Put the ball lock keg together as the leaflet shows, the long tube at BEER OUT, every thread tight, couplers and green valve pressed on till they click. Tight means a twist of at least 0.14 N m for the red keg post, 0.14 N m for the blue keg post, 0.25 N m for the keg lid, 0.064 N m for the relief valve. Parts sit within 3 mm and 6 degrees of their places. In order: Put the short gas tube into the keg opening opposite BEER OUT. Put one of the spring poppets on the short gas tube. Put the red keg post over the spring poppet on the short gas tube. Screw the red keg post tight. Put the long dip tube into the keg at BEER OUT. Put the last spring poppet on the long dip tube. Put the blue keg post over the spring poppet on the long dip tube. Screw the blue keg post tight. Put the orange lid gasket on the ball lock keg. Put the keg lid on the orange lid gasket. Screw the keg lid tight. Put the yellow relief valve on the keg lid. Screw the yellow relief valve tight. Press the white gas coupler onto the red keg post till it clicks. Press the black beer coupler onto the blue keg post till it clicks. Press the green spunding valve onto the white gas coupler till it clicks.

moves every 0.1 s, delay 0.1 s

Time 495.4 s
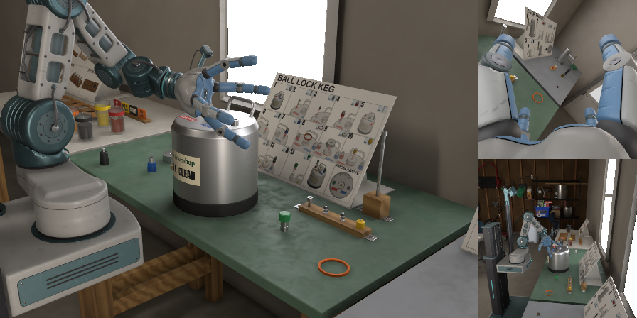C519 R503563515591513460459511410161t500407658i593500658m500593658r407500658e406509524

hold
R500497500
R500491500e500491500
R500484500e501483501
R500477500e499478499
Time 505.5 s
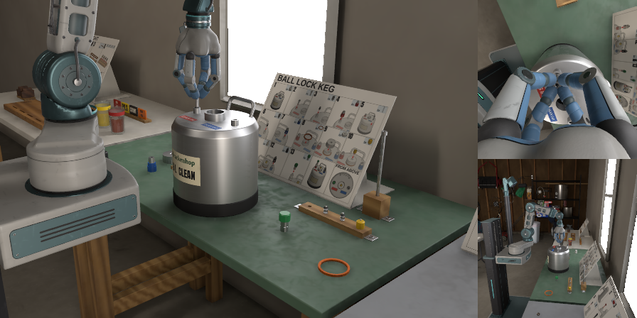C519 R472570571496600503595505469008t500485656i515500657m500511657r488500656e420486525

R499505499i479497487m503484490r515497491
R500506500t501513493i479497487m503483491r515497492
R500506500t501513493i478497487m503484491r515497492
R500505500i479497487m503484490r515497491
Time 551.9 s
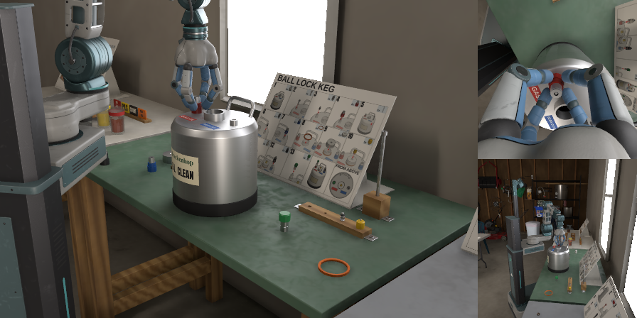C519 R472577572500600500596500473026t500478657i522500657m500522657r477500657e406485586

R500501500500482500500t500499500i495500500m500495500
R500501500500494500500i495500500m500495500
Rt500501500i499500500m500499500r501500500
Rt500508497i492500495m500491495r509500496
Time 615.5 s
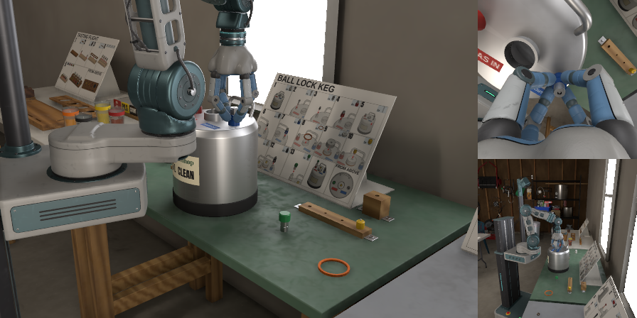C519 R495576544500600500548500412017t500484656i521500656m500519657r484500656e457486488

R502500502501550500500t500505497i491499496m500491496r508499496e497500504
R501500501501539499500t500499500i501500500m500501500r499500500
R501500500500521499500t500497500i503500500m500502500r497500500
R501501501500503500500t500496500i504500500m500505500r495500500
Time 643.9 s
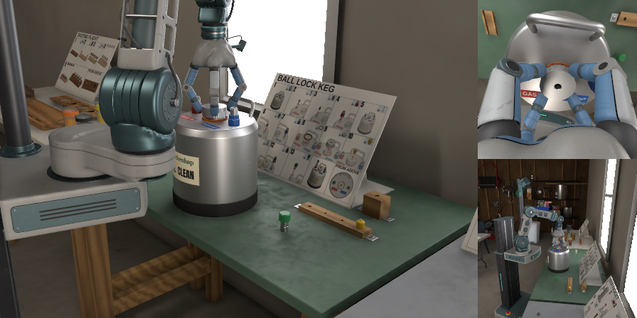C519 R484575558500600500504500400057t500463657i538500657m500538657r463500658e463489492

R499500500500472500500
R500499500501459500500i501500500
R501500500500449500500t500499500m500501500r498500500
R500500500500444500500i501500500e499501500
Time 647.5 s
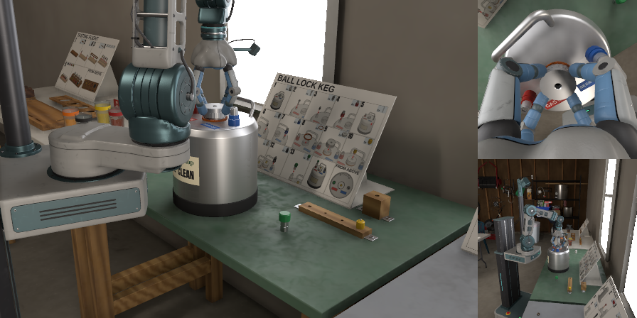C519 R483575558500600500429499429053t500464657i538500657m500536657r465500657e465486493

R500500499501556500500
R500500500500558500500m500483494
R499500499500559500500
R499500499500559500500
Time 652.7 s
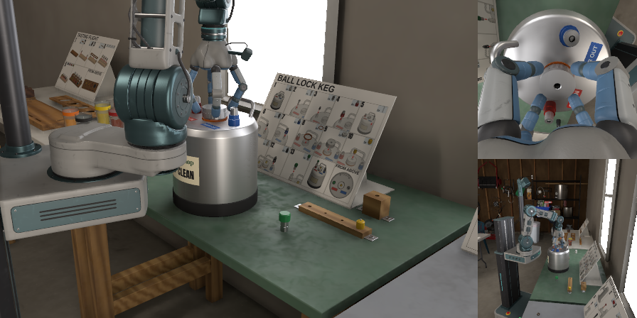C519 R483575558500600500403499475065t500458657i542500657m500542657r458500657e465487493

R500499500500449500500t500504500i495500500m500496500r504500500
R500500500500459500500
R500500500500473500500m500496500r504500500
R500500500500488500500t500504500i501500500m500496500r504500500
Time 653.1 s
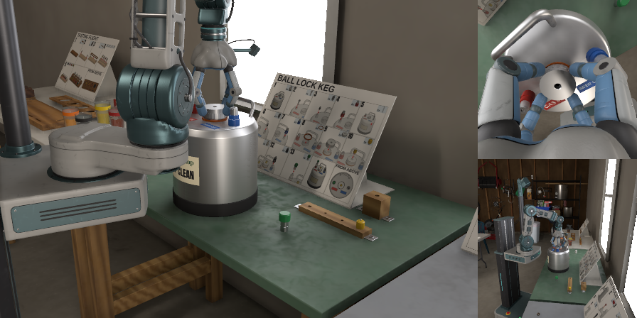C519 R483575558500600500441500419059t500461657i539500658m500539657r461500657e465486493

Ri501500500m500496500r504500500
Rt500504500m500499500r504500500
Rt500499500i499500500r501500500
R500500500500508500500t500504499i491500498m500492498r507500498
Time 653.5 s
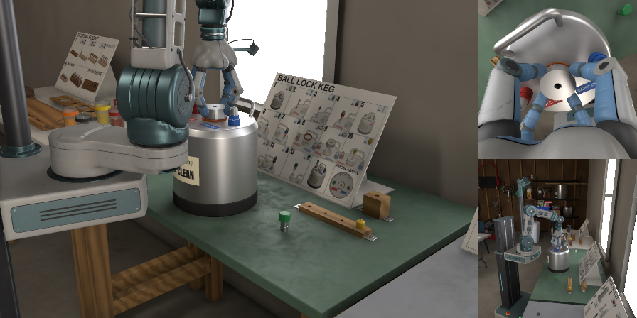C519 R483575558500600500446500416056t500463657i540500658m500538658r464500657e465486493

R500500500500521500500t500509497i484500495m500484495r514500495
R500500500500535500500t500512496i481500493m500480493r518500493
R500500500500548500500
R500500500500556500500
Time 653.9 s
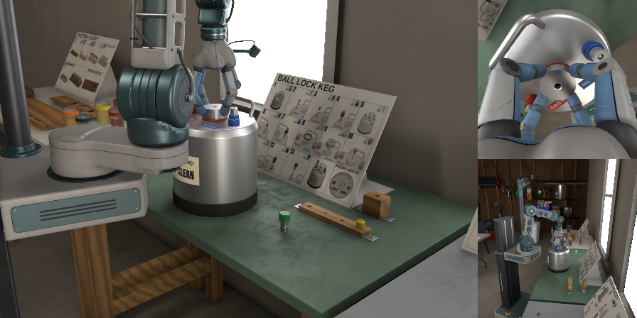C519 R483575558500600500418500442053t500464657i537500657m500536657r465500657e465486493

R500500500500559500500i483500494
R499500500500559500500e498503499
R499500500500559500500
R499499499500559500500
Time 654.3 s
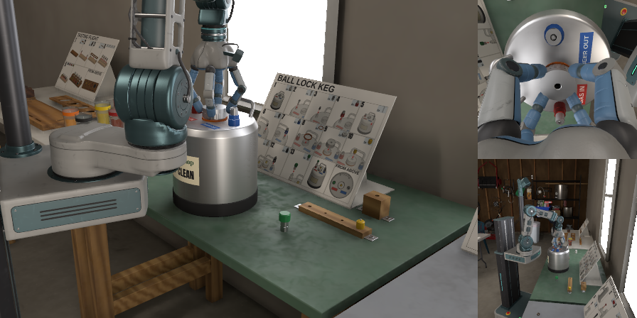C519 R484576558500600500403500525053t500464657i537500657m500535657r465500657e465487492

R499500500500558500500
R499500500500558500500
R499499500500558501500
R498500500500559501500
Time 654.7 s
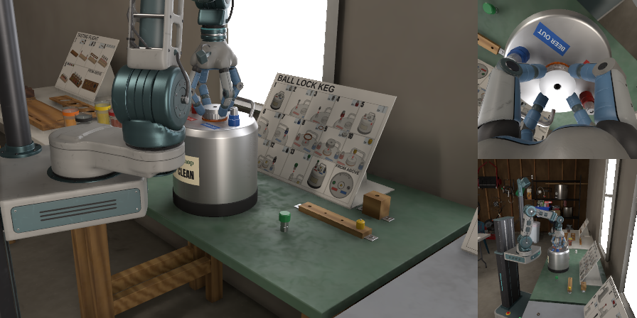C519 R484576558501600500447500585053t500464657i537500657m500535657r465500657e464487492

R498500500500559500500
R498499500500558500500
R498499500500558500500e497503500
R498500501500558501500
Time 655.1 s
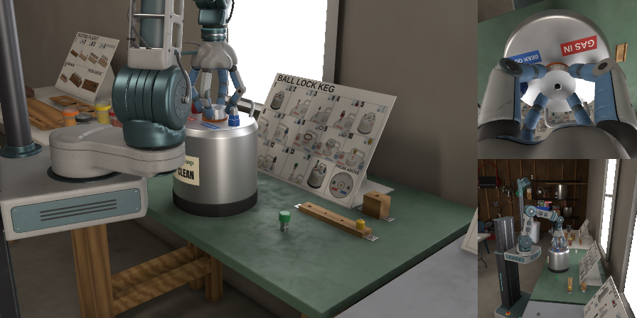C519 R484576558500600500541500591053t500464657i537500657m500535657r465500657e464487492

R498500501501559500500
R498500501500558500500
R498499501500558500500
R498499501501558501500
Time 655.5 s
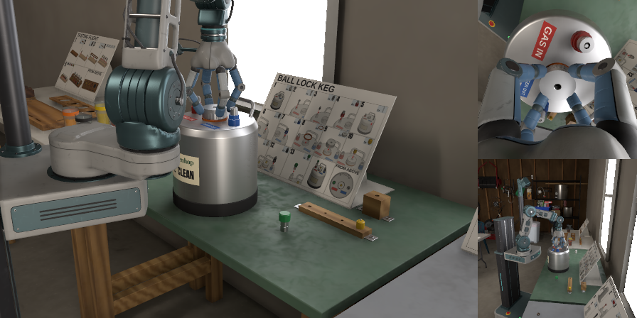C519 R484576558501600500596500528053t500464657i537500657m500536657r465500657e464488492

R498500501501559500500
R499500501500558500500
R499499502500558500500
R499499502501558500500e497503499
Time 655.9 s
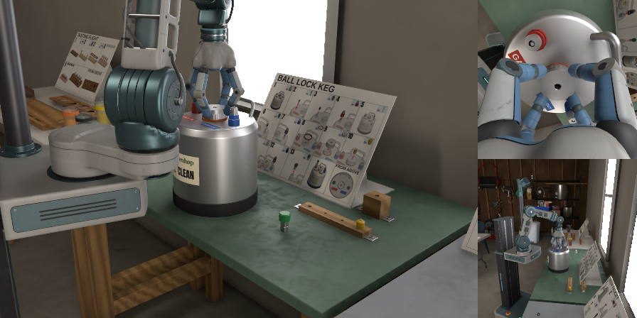C519 R484576558500600499583500445053t500464657i537500657m500536657r465500657e464488492

R499500501501559500500
R499499501501553500500t500505498i492500497m500491497r509500497
R500499502500541500500t500501500i499500500m500501500r499500500
R500499501500524500500t500498500i502500500m500502500r498500500
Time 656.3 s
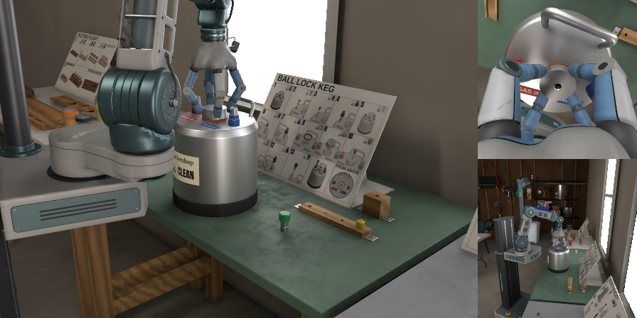C519 R483576558500600500518500402054t500464657i538500657m500536657r465500657e463489492

R500500501500506500500t500496500i504500500m500504500r496500500
R500500500500488500500
R500500500500472500500
R500500500500459500500m500502500r497500500
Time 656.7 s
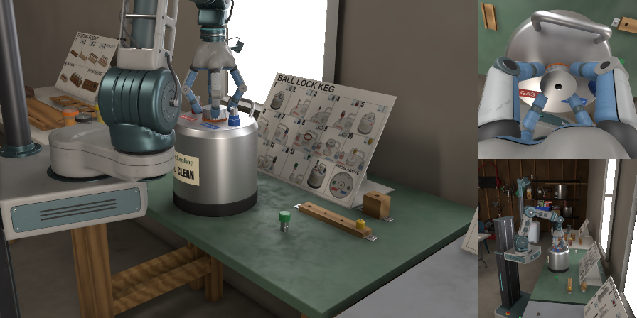C519 R483576558500600500517500402061t500460657i541500657m500540657r461500657e463489493

R500500500500450500500t500499500
R500500500500446500500
R500500500500444500500t500498501m500501500r498500501
R500500500500443500500
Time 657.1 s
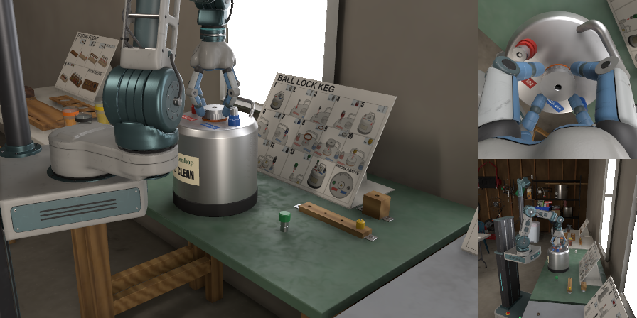C519 R483576558500600500579500439064t500459657i542500657m500542657r459500657e463488492

R500500500500443500500
R500500500500444500500e499502500
R500500500500444500500
R500500499500444500500
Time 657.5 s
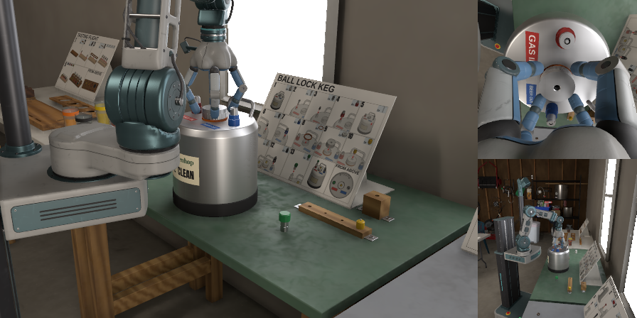C519 R484576558500600500598500518066t500458658i542500657m500542657r457500658e464488492

R500500500499444500500
R500500501499444500500
R500500500500444500500
R500500499500444500500
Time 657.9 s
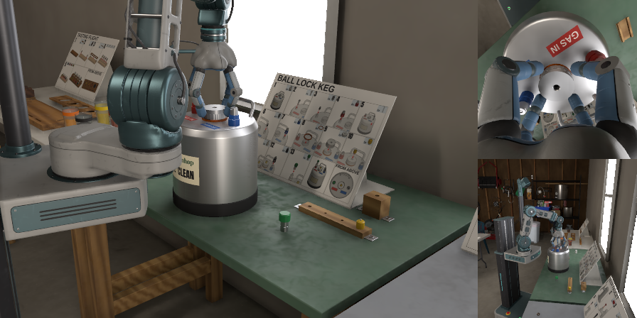C519 R483576558500600500552500585066t500458658i542500657m500542657r457500658e464487493

R500499500500444500500
R500500501500449500500t500505500i496500501m500495500r506500500
R500500500500459500500
R500500500500474499500t500505500i496500500r506500500
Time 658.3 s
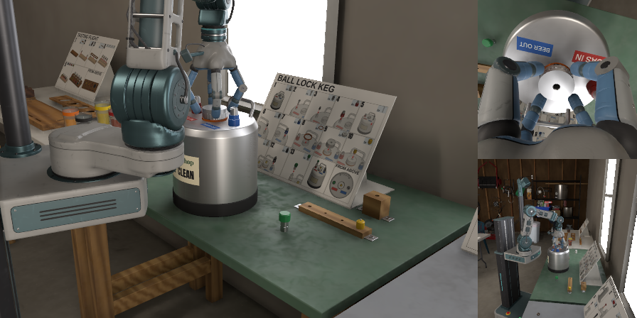C519 R484576558499600500478500598062t500460658i540500657m500540657r460500658e464487492

R500500500500489499500t500505500i495500500m500495500r506500500
R499500500500497500500t500500499i494500500m500495500r501500500
Ri498500500m500500501r500500499
Rt500506498i494500498m500494498r510500497
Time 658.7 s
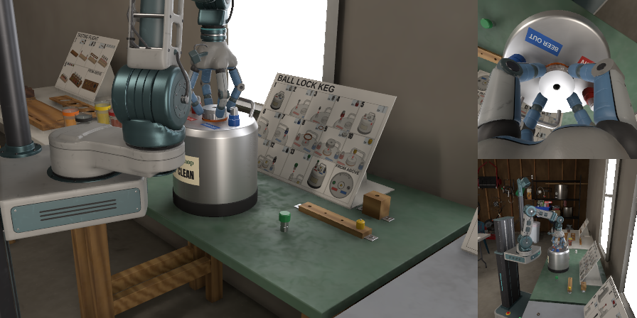C519 R483576558500600500462500592056t500462658i536500658m500537658r462500658e464487492

R500500500500508500500t500512497i486500495m500485495r519500494
R500500500500521500500t500517495i478500491m500476490r527500490
R500500500500534500500t500517494i476500490m500475490r528500489
R500500500500544500500
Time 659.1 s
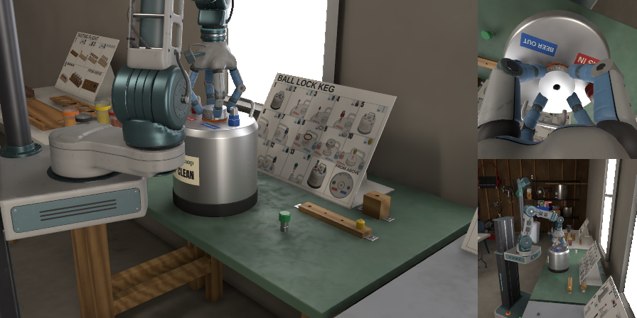C519 R484576558500600500482500598053t500464657i535500657m500535657r463500658e464487492

R500500500500550500500
R499499500500553500500e497503500
R499499500500553500500
R499500500500552500500
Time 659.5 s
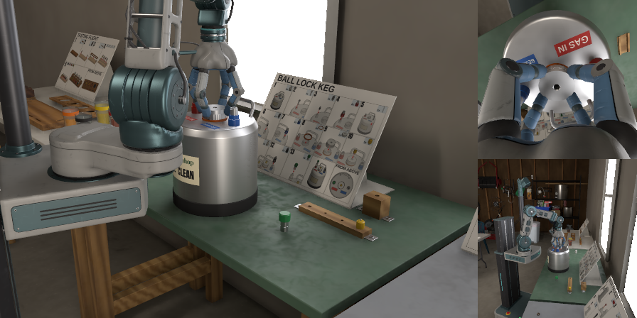C519 R484576558501600500553500585052t500464657i535500657m500535657r464500658e464487492

R499500500500552501500
R499499500501553501500
R499499500501553500500
R499499500500552500500
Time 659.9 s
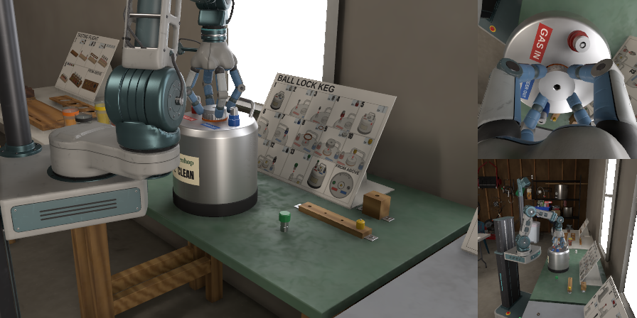C519 R484576558500600500595500533052t500464657i535500657m500535657r464500658e464488493

R499499500500545500500
R499499500500534500500m499476490
R498499500500527500500m499476490
R498499500501524500500t500515495m499476490
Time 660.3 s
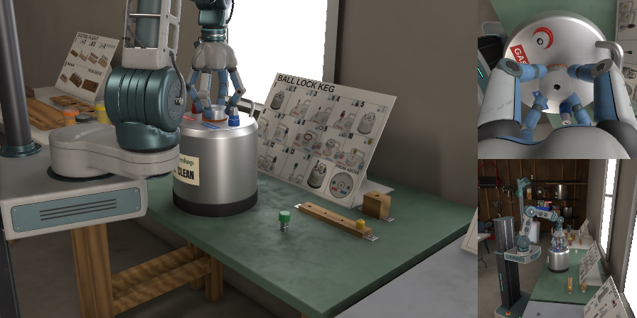C519 R484576558500600499593499464052t500464657i535500657m500535657r464500658e464488493

R498499500501523500500m499475489
R498499500500523500500m499475489e497503499
R498499500500524500500m499475489
R499500500500500500500m499475489
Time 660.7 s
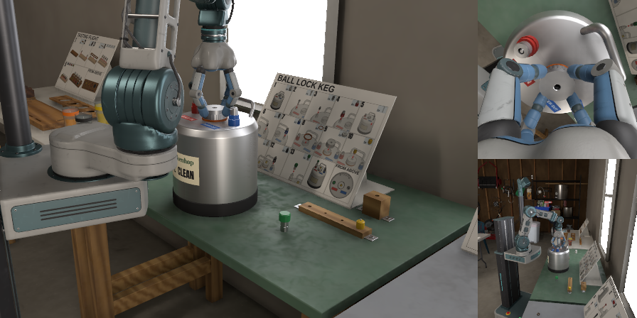C519 R484576558500600500576499435052t500465657i535500657m500536657r464500658e463488493

R500500500i476500490m499475489r525500489
Rm499475489
Rm499475489
Rm499475489
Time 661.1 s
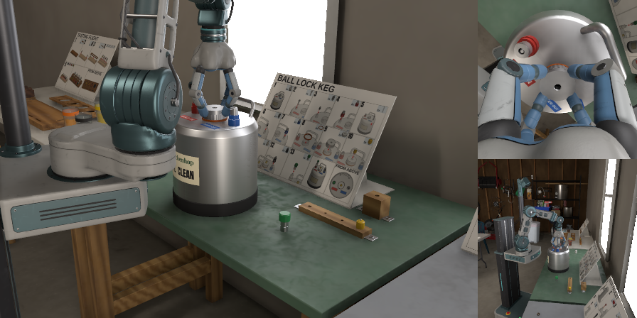C519 R484576558500600500578499437052t500465657i536500657m500536657r465500658e463488493

Ri477500490m499476490r524500490
R500499500500500500500t500506498i489500496m499488496r512500496
R500499500500503500500t500499500i501500500m500501500r499500500
R500493500500503500500t500498500i502500500m500502500r497500500
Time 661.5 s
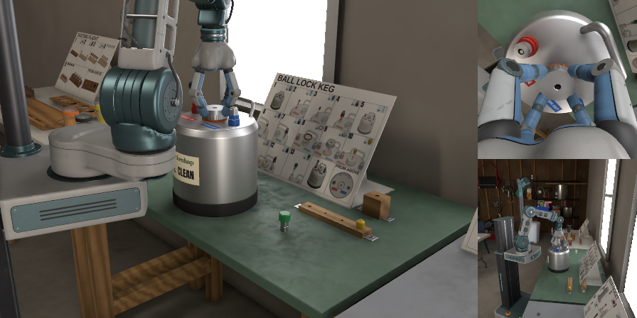C519 R484576558500600499577499436053t500465657i536500657m500536657r465500658e463488493

R501483499501501500500t500498501i501500500m500501500r499500500
R507473493505499498500t500505499i489500497m500489497r511500497
R516467483512497495500t500512496i480500493m500480493r521500492
R526471473516495491500t500516494i475500490m500475490r526500489
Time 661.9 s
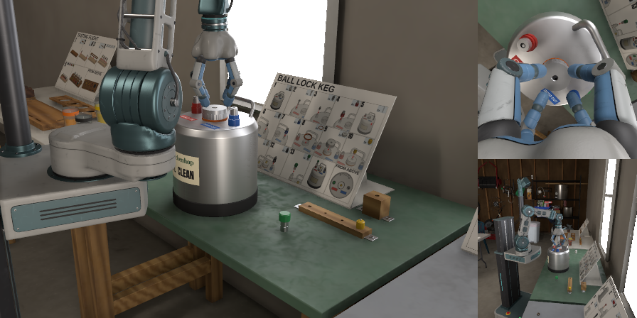C519 R486568556502600505576501435049t500465657i533500656m500533656r467500657e462487488

R534481467517493487500t500501502i500500502m500500502r500500502
R540493467512493487500t500496504i506500505m500506505r494500506
R542501468504493490500t500496504i509500506m500509506r490500507
R543509470498493492500i505500503m500505503r495500503
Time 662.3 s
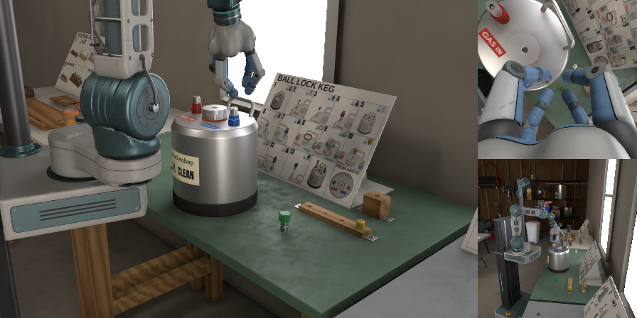C519 R501561543517595526582501443036t500471657i525500656m500525656r476500656e453485468

R543515472496493492500t500506498i492500498m500492498r508500497
R541519473495493492500t500501500i501500500m500501500r501500500
R540523475495492493500t500505498i492500497m500492497r509500497
R541527477495492494500t500498501i502500501m500502501r497500501
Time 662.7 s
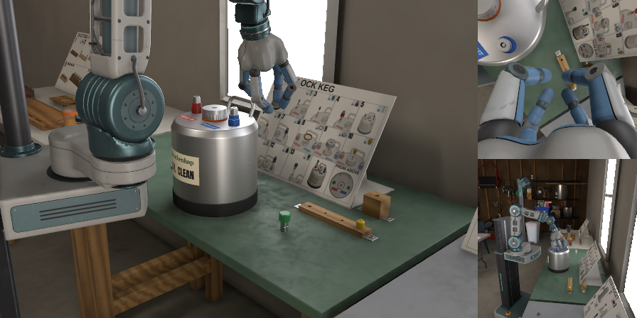C519 R520568532524594523588489453031t500474656i524500656m500524656r478500656e453485468

R540530479495492494500t500503499i494500498m500494498r504500498
R538532481494492494500t500498502i504500502m500504502r494500502
R537534483495492494500t500499501i504500502
R537536484495492495500
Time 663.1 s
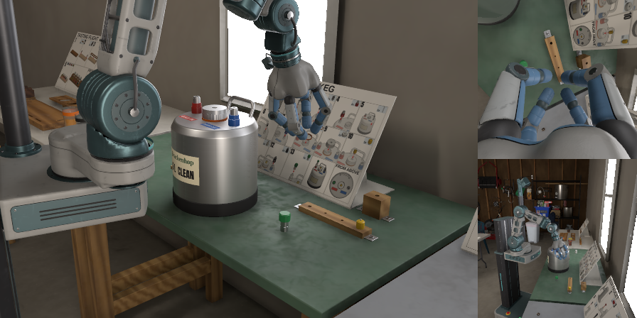C519 R537580523529594519592479466029t500474657i522500656m500523656r478500656e462487473

R536538485495493496500
R535539488494493499500e538520513
R534540490493493504500e545526515
R533540491490494512500e553531520
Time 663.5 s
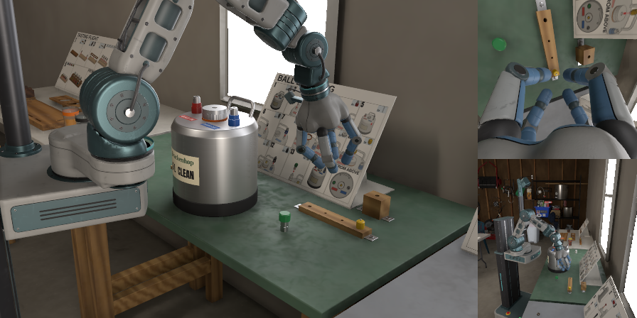C519 R552597517529594515594474478034t500473657i526500658m500526657r474500657e477493479

R533540494488494520500
R527535496490495520500
R519528497493497513500
R511518498496499506500
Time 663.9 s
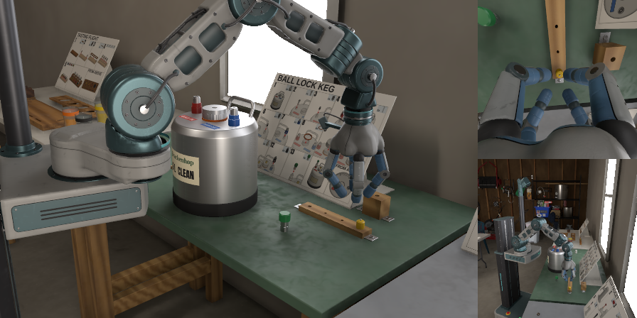C519 R563611514506600504599495488034t500473657i526500658m500526657r474500657e502508488

R506510499
R504505500
hold
R500500500500500500500
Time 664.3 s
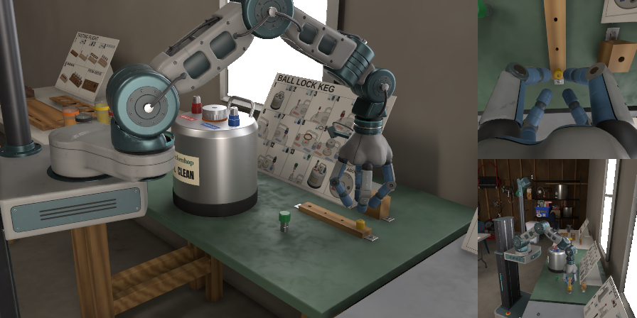C519 R566617513500600500599500489034t500473657i526500658m500526657r474500657e508514491

hold
hold
R500504500
R501511499t500501500i498500500m500499500r501500500
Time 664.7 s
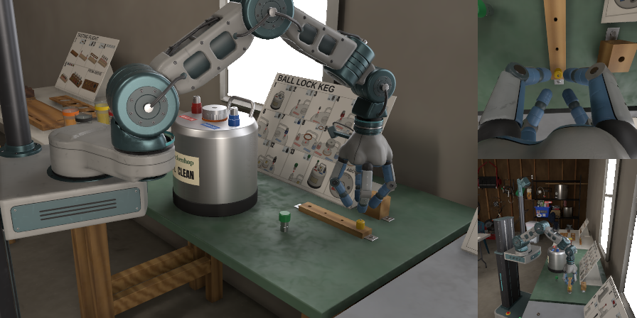C519 R566617513500600500599500489034t500473657i526500658m500526657r474500657e508514491

R502519498t500505500i495500500m500495500r505500500
R503524498
R502522498t500505500i495500500m500495500r505500500
R501516499t500505500i495500500m500495500r505500500
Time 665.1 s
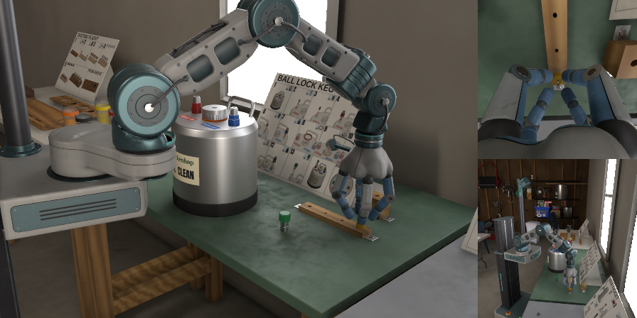C519 R567625512500600500599500489026t500478657i522500658m500522657r478500657e511518492

R500509500t500505500i495500500m500495500r505500500
Rt500505500i494500500m500495500r505500500
Rt500505500i494500500m500495500r505500500
Rt500501499i498500499m500499499r502500499
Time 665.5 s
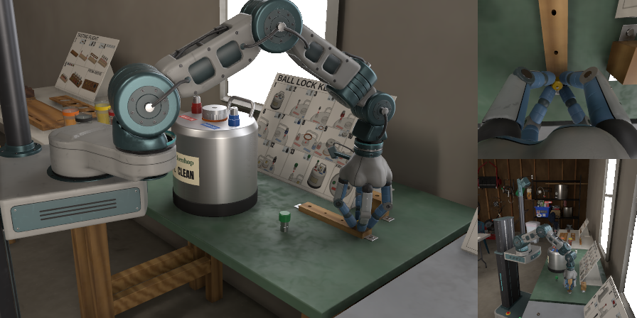C519 R567628512500600500599500489016t500482658i518500658m500517658r482500658e513521493

Rt500505497i492500495m500493496r507500496
Rt500508495i487500492m500487493r513500493
Rt500510495i484500491m500485492r515500492
hold
